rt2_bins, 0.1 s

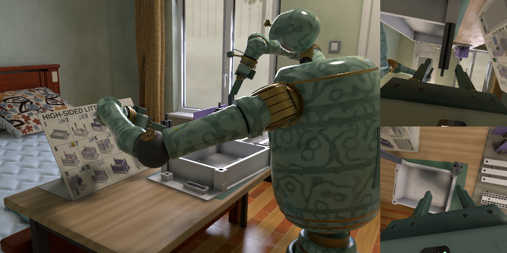R 473 -174 1069, 34 19 -92, 40 -92 -4, 60. L 566 190 979, -5 -92 -38, 100 -8 5, 59. Base. Camera -290 1038 1265, 62 -75 -23, -77 -64 0

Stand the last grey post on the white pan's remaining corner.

0 128 129 130 129 130 118 116 125 130 132 135 119 119 117 128 128 128
